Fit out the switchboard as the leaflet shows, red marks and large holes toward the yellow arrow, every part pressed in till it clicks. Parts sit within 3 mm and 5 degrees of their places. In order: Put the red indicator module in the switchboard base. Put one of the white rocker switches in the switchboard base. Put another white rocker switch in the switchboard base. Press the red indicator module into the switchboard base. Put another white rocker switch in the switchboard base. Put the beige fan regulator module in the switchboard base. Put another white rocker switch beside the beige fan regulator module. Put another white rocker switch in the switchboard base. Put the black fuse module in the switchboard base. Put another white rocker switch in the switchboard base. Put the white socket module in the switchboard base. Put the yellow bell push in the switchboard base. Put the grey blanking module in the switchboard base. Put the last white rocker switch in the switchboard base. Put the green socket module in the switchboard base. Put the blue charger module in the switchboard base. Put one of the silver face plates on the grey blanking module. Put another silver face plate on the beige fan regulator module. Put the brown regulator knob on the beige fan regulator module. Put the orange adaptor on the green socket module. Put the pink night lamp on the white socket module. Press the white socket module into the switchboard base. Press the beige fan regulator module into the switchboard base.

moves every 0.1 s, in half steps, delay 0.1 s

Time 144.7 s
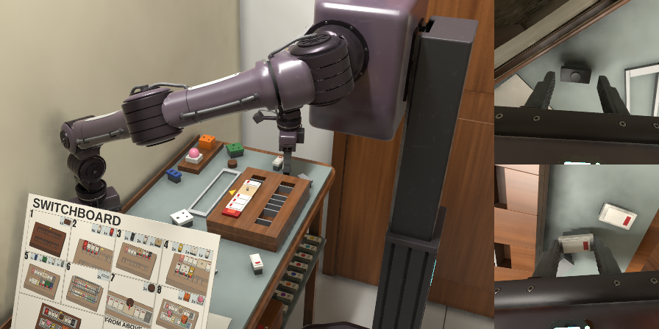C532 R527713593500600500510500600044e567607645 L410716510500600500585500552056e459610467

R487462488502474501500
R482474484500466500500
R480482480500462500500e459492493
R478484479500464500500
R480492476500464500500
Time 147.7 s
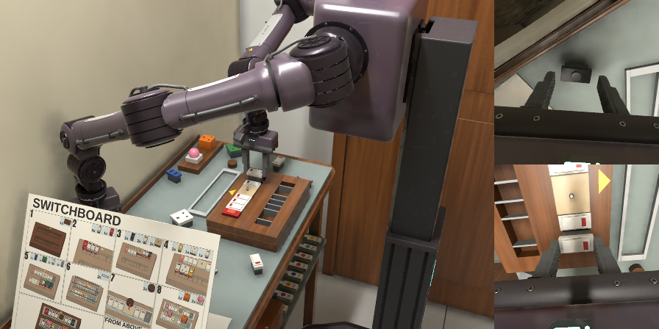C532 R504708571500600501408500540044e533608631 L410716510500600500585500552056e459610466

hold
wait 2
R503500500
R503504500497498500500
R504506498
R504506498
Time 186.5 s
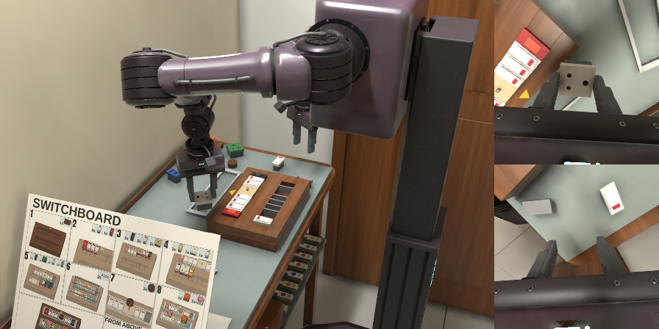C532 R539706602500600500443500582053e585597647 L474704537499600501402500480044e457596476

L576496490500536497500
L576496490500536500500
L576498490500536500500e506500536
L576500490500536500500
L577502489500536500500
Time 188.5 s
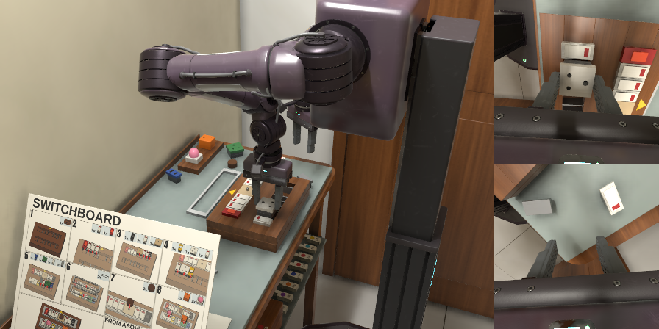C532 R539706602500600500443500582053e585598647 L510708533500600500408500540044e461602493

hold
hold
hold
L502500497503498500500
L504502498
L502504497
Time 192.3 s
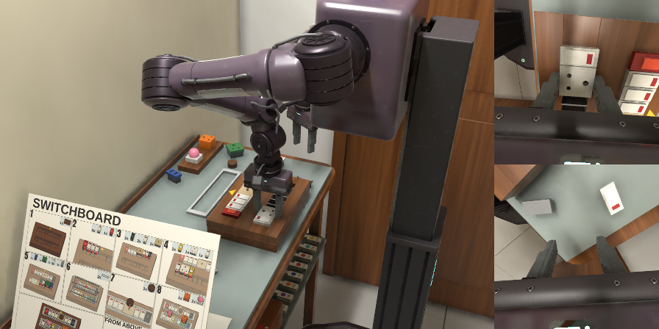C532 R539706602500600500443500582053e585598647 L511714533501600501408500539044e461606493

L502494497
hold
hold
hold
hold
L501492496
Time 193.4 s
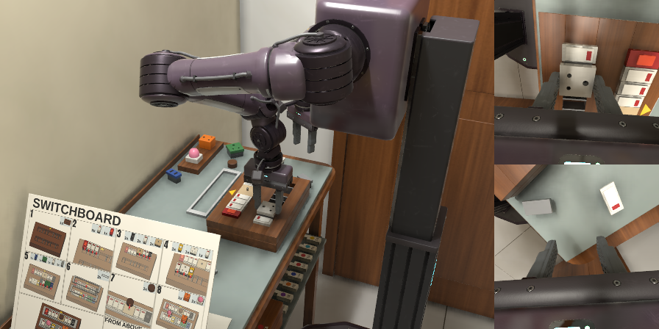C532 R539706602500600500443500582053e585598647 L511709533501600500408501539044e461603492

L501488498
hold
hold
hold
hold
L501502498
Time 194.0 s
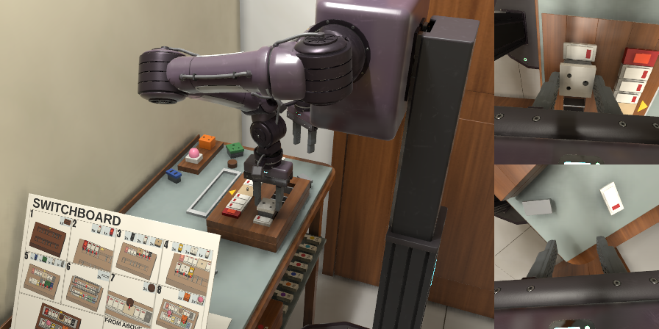C532 R539706602500600500443500582053e585598647 L511708533501600500408501539044e460602492

L500506497
L500506497
L501506498
L501506498
L500508497
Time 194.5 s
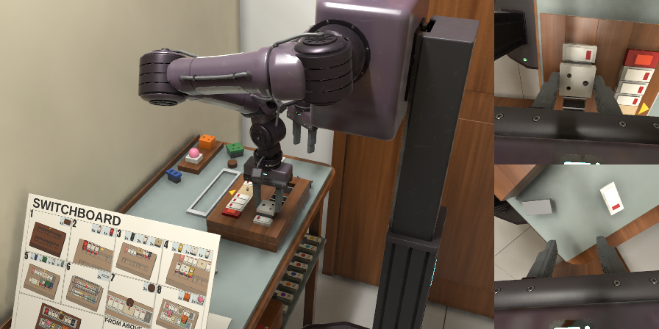C532 R539706602500600500443500582053e585598647 L511709533501600500408501539044e461603492

L500508497
L501508496
L501504496
hold
hold
L501504496
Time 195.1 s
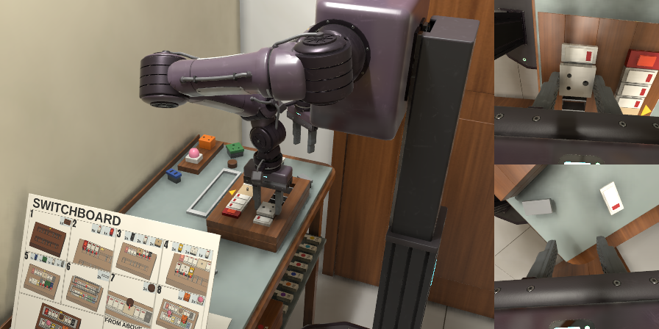C532 R539706602500600500443500582053e585598647 L511711533501600501408501539044e461604492

L501510496
L501512496499500502500
L501512496
L500512497
L500510497
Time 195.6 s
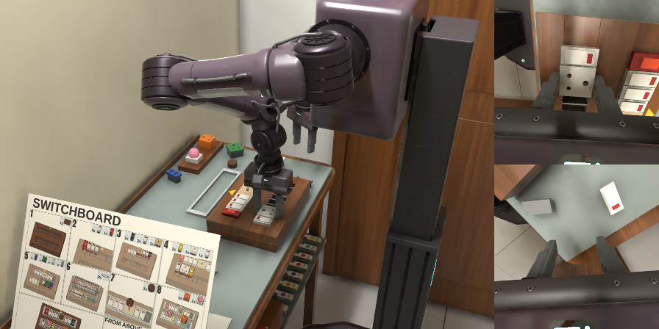C532 R539706602500600500443500582053e585598647 L511714533501600500408500539044e461606493

L501508496
L501510496
L501514496
L499518494
L499522494
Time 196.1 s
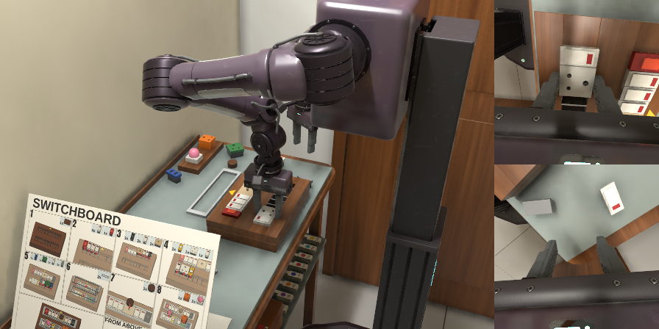C532 R539706602500600500443500582053e585598647 L511714533501600501408500539044e461606493

L499524494
hold
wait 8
L499520494
L499514494
L501510496
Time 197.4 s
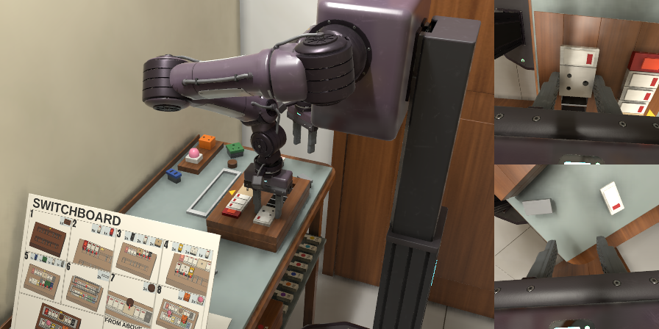C532 R539706602500600500443500582053e585598647 L511714533500600501408500539044e461606493

L501506496
L501504496
L501502496
L501500496
L500498497
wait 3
L500496497
hold
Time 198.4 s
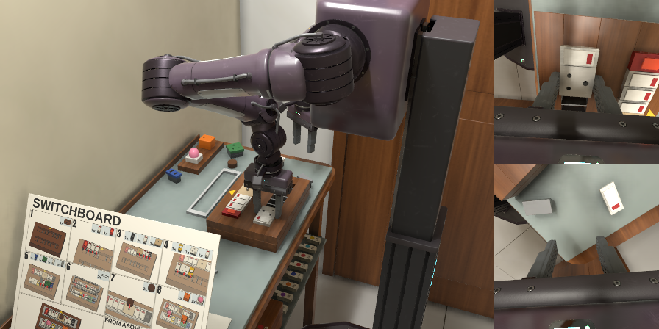C532 R539706602500600500443500582053e585598647 L511714533500600501408500539044e461606493

L500494497
hold
hold
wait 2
L500494497
L501486496
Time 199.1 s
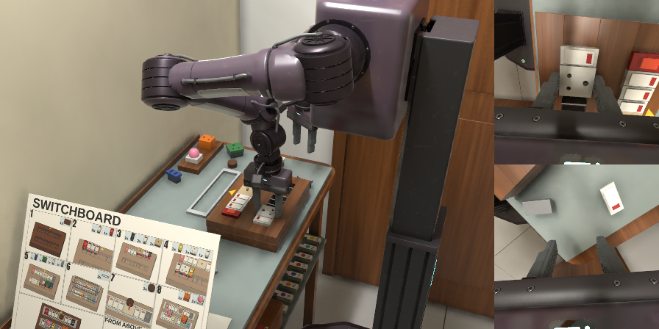C532 R539706602500600500443500582053e585598647 L511713533501600500408500539044e461605493

L502482497
L502484497e498484506
L502484497
L501484496
L500484497
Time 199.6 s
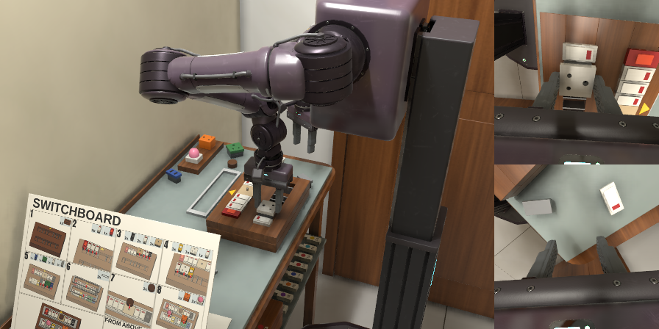C532 R539706602500600500443500582053e585598647 L511709533500600500408500539044e461602493

L501486498
hold
L501496498
hold
hold
hold
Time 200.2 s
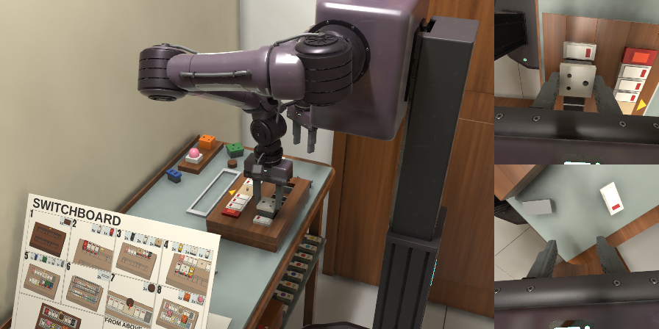C532 R539706602500600500443500582053e585598647 L511707533500600500408500539044e460601493

L501504498
L502510497
L502512497
L501510498
L502508497
L502508497
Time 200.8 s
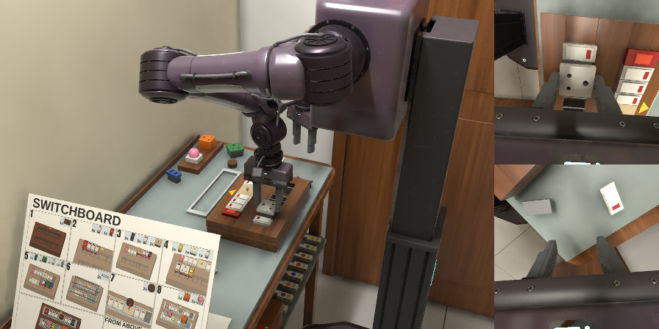C532 R539706602500600500443500582053e585598647 L511709533500600500408500539044e461602493

L501508498
L502508497
hold
hold
hold
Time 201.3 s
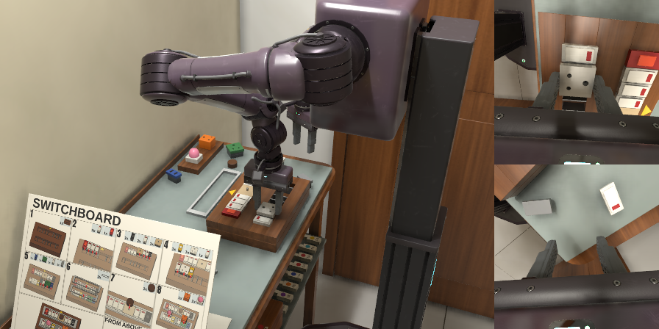C532 R539706602500600500443500582053e585598647 L511711533500600500408500539044e461603493

L502504497
L502510497
L501514498
L500512497
L500510497
L500506497
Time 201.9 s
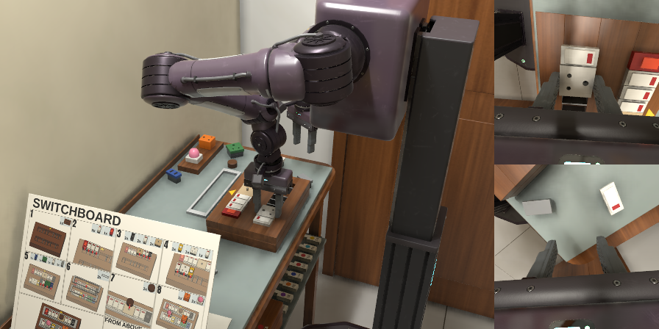C532 R539706602500600500443500582053e585598647 L511714533501600500408500539044e462605493

L501506496
L501508496
L501512496
L501514496
L501516496
L501520496
L501522496
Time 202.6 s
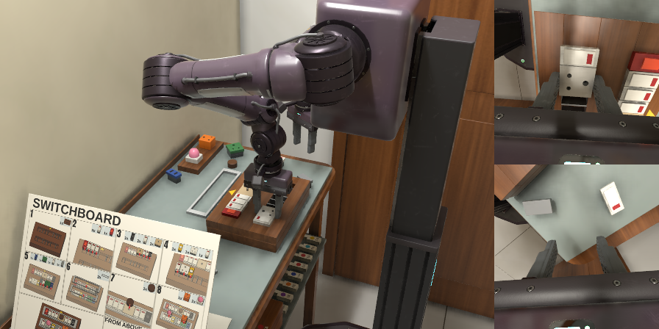C532 R539706602500600500443500582053e585598647 L511714533500600500408500539044e462605493

L501524496
L501526496
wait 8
L501520496
L501516496
L501512496
L500508497
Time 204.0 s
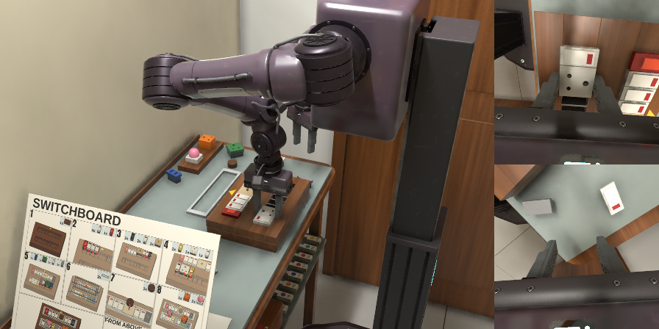C532 R539706602500600500443500582053e585598647 L511714533500600500408500539044e462605493

L500502497
L500498497
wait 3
L500496497
hold
hold
L501494496
hold
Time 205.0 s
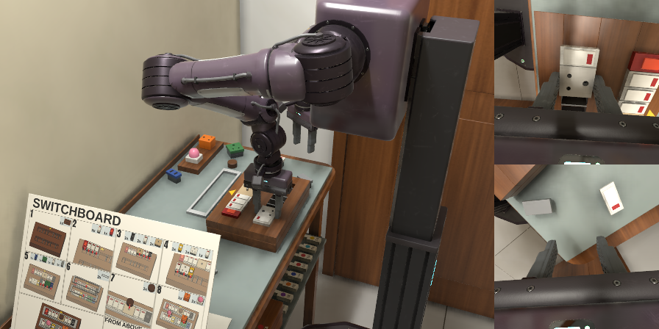C532 R539706602500600500443500582053e585598647 L511714533500600500408500540044e462605493

hold
hold
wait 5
L501492496
L501482496
L501480496
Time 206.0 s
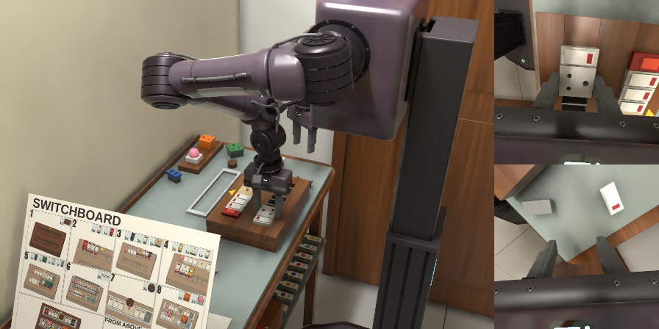C532 R539706602500600500443500582053e585598647 L511712533501600500408500540044e461604493

L500482497
L500488497
hold
hold
hold
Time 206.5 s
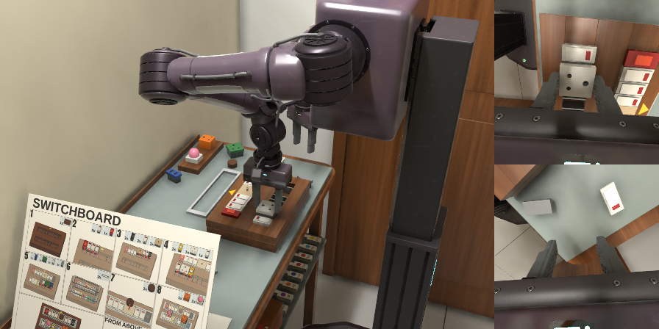C532 R539706602500600500443500582053e585598647 L511709533500600500408500539044e461602493

hold
hold
L503498500
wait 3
L501502498
L501506498
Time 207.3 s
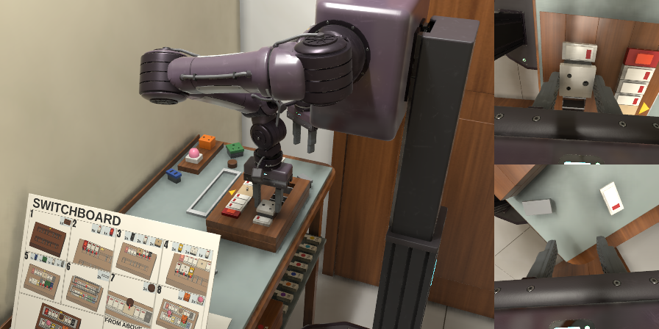C532 R539706602500600500443500582053e585598647 L511709533500600500408500539044e461603493

L501510498
L502510497
hold
hold
hold
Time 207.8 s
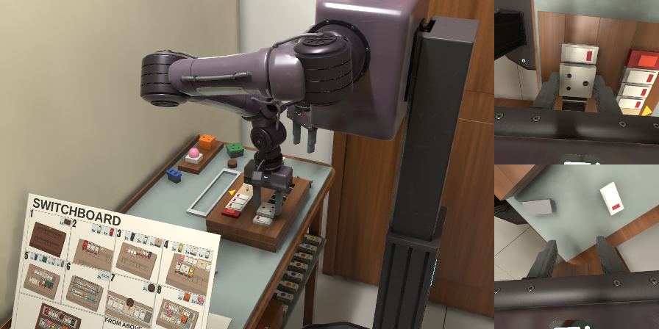C532 R539706602500600500443500582053e585598647 L511712533500600500408500539044e461604493

L501504498
L501510498
L501512498
L501510498
L501508498
L501508498
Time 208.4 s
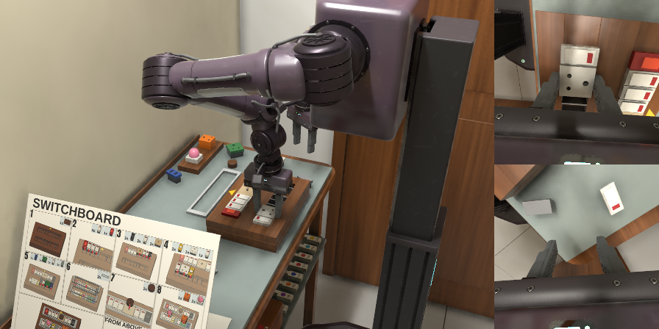C532 R539706602500600500443500582053e585598647 L511714533500600500408500539044e462605494

L501508498
L502510497
L501514498
L501516498
L501518498
hold
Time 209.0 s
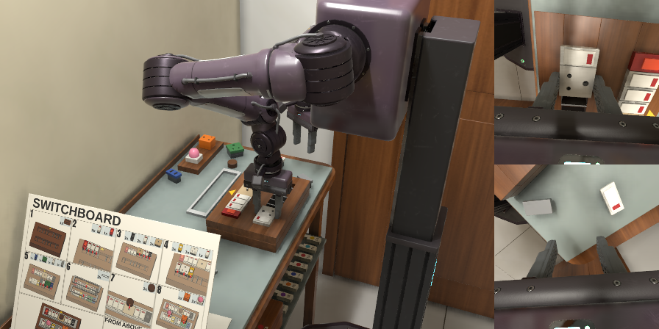C532 R539706602500600500443500582053e585598647 L511714533500600500408500539044e462606493

hold
L501514498
L501510498
L501506498
L501502498
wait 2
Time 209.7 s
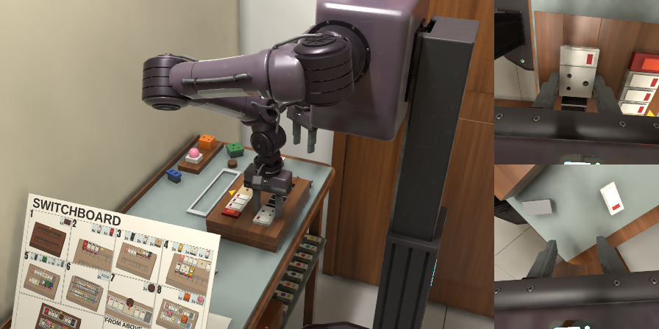C532 R539706602500600500443500582053e585598647 L511714533500600500408500539044e462606493

L501502498500500500514
L501502498500500500508
hold
hold
hold
hold
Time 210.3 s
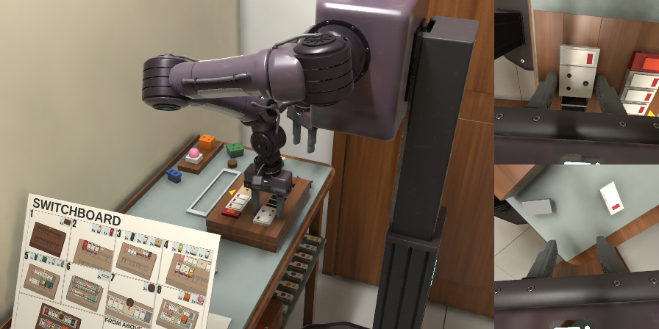C532 R539706602500600500443500582053e585598647 L511715533500600500408500539052e462606494

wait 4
L500498497
hold
hold
hold
L501494498
L501488498
L500484497
L500484497
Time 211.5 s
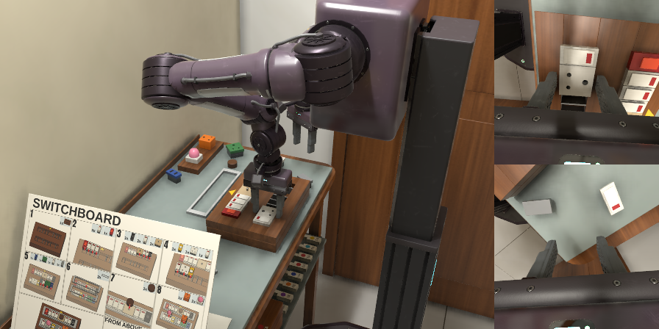C532 R539706602500600500443500582053e585598647 L511713533500600500408500539052e461604493

L501488498
hold
L501500498
hold
L501500498500500500466
hold
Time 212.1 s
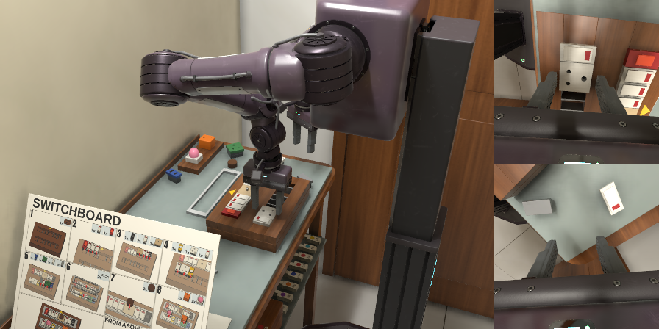C532 R539706602500600500443500582053e585598647 L510711533500600500408500539052e461604493

hold
hold
hold
hold
hold
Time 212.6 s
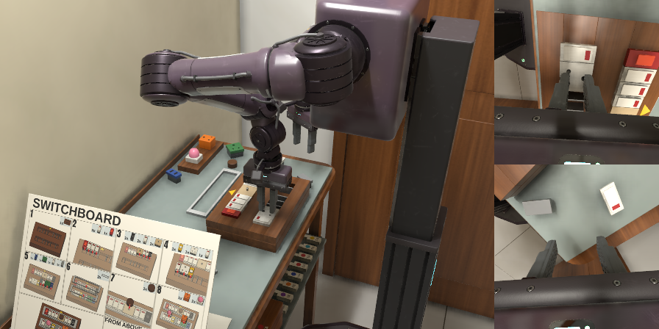C532 R539706602500600500443500582053e585598647 L510711533500600500408500539018e461604493

hold
L501502496
L501506496
L502508497
L502508497
L501508498
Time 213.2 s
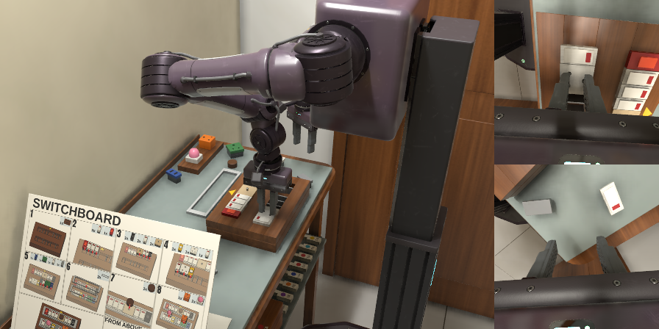C532 R539706602500600500443500582053e585598647 L511712533500600500408500539018e461604493

L501512498
L501516498
L501520498
L501526498
L501530498
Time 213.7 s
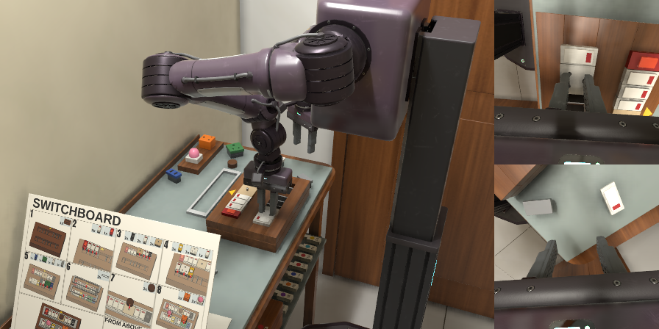C532 R539706602500600500443500582053e585598647 L511713533500600500408500539018e461605493

L502534497
L502538497
L502544497
R498500499 L498500499
hold
hold
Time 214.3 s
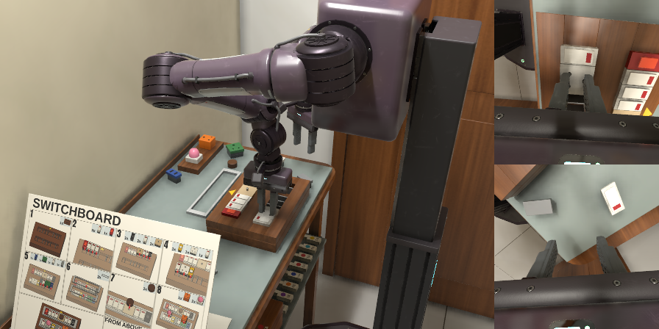C532 R539706602500600500443500582053e585598647 L510712533500600500408500539018e461605493

L505500496
hold
hold
L505498496
L506496495
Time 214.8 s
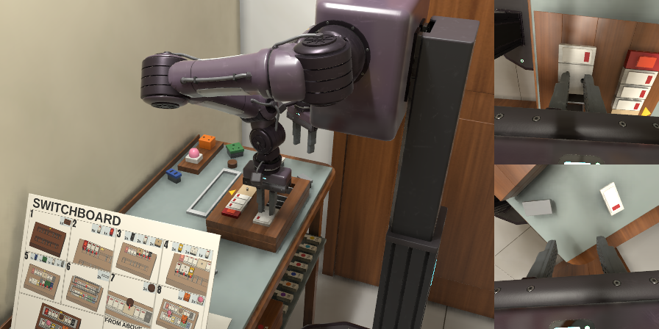C532 R539706602500600500443500582053e585598647 L510712533500600500408500539018e461605493

L507494493
L506492495502500501500
L505494496
hold
hold
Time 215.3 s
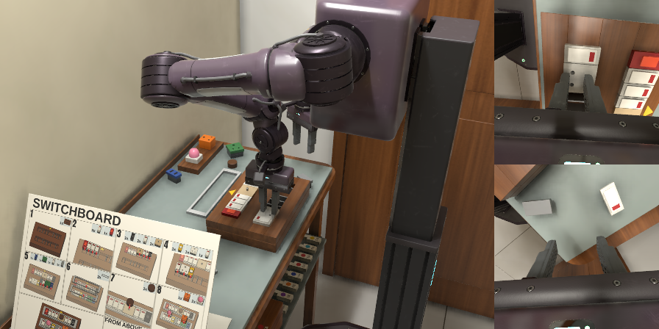C532 R539706602500600500443500582053e585598647 L512711533500600500408500539018e461604493

L501498498500500500536
hold
hold
L501500496
hold
hold
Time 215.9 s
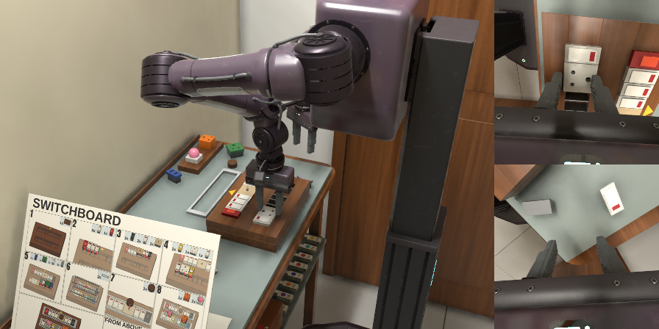C532 R539706602500600500443500582053e585598647 L512711532500600500408500539053e461604493

L501500498
hold
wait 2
L501506498
L501510498
L500512497
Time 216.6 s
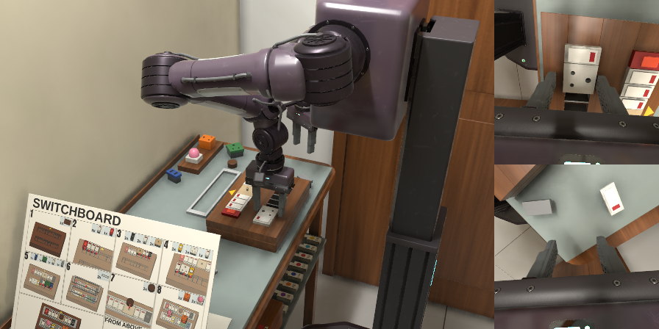C532 R539706602500600500443500582053e585598647 L512712533500600500408500539054e461605493

L500512497
hold
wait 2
L501500498
L498502499
L497502500500502500500
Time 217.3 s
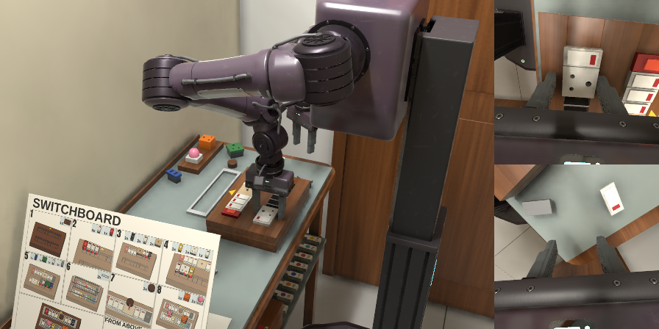C532 R539706602500600500443500582053e585598647 L512714533500600500408500539054e462606493

L497500500
hold
hold
hold
L501500498503500500460
L501500498503500500460
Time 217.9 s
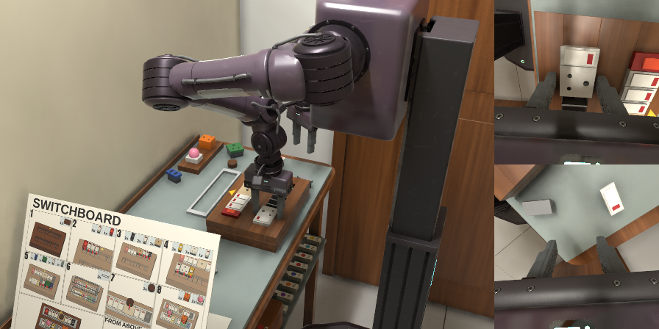C532 R539706602500600500443500582053e585598647 L511714533500600500408500540054e462606493

L501500496500500500460
hold
hold
hold
L501498498500500500460
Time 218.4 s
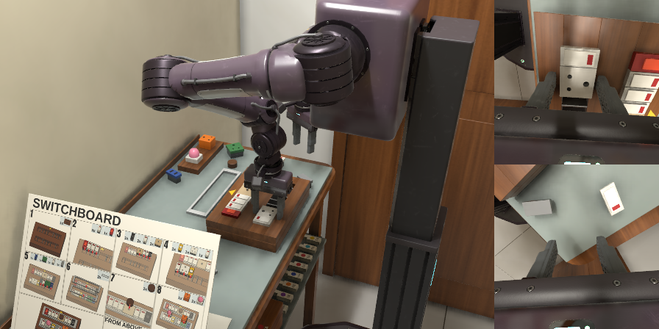C532 R539706602500600500443500582053e585598647 L511715533500600501408500540045e462606493

L502498497500500500490
L502498497500500500490
L502498497500500500490
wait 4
L502496497
L502494497
hold
hold
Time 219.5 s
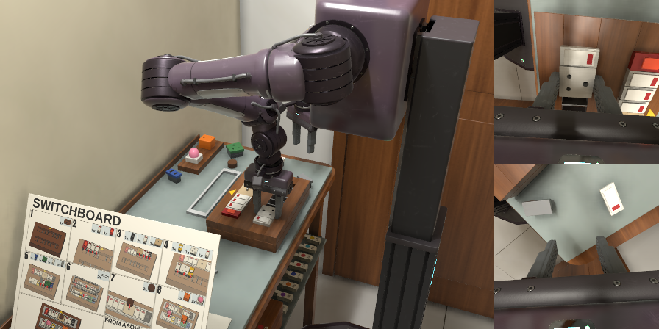C532 R539706602500600500443500582053e585598647 L511714533500600501408499540044e461606493

hold
L501498498500500500514
L501498498500500500504
hold
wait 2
R501498498
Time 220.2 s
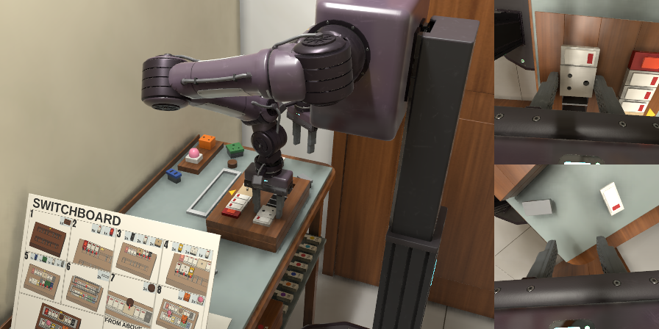C532 R539706602500600500443500582053e585598647 L511714533500600501408500540048e462606493

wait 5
L501498498500500500460
L501498498500500500460
L501498498500500500460
L500500497500500500460
L500500497500500500490
L502498497500500500490
L502500497500500500490
hold
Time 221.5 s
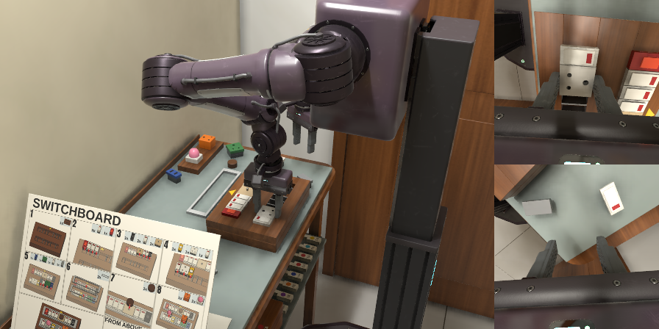C532 R539706602500600500443500582053e585598647 L511714533500600500408500540044e461606493

hold
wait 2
L501490498
L501482498
L501478496
L501480496
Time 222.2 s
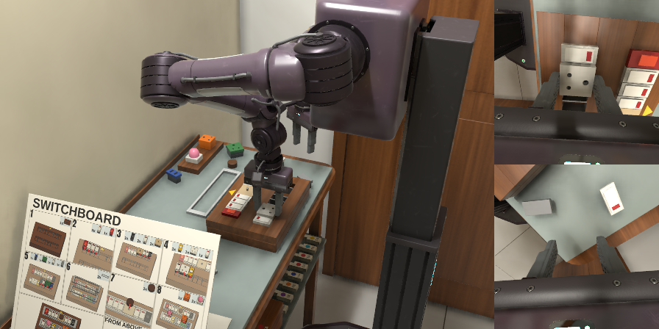C532 R539706602500600500443500582053e585598647 L511711533500600500408500540044e461604493

L500480497
L498482496
L500488497
hold
hold
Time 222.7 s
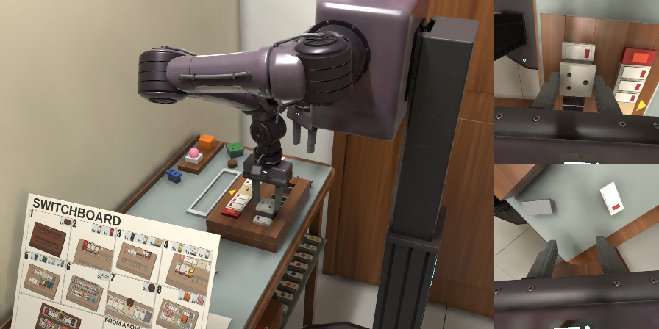C532 R539706602500600500443500582053e585598647 L511707533500600500408500540044e460602492

hold
L503502500501498498500
L506504499
L504506498
L501506498
L501506498
L501506498
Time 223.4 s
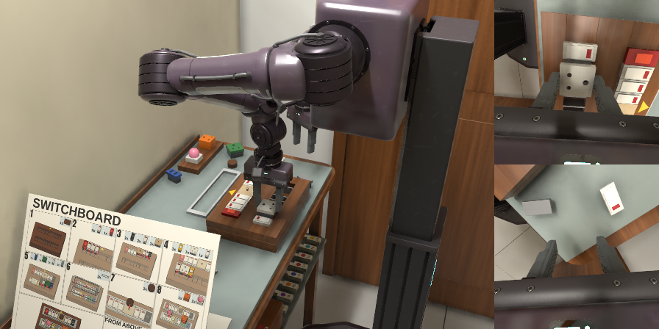C532 R539706602500600500443500582053e585598647 L511709533501600501408501539044e461603492

L501508498
L501508498
hold
hold
hold
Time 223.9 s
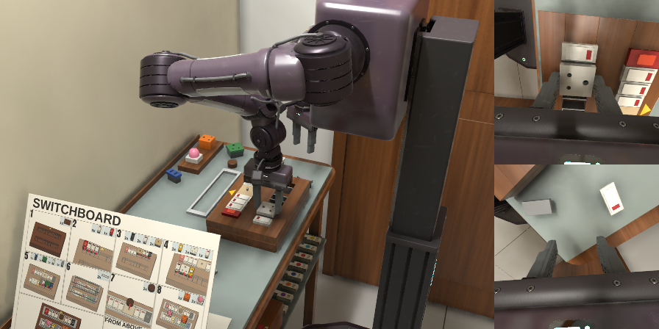C532 R539706602500600500443500582053e585598647 L511711533501600501408500539044e461604492

L502504497
L501510496
L501512496
L502512497
L502510497
L501506498
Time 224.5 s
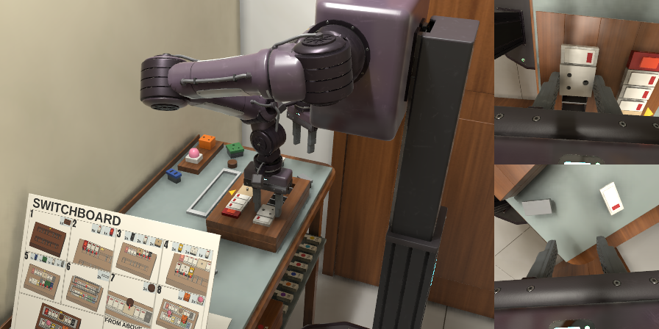C532 R539706602500600500443500582053e585598647 L511714533501600501408500539044e461606492

L503504500
L502506497498500499500
L502508497
L502512497
L502514497
L502518497
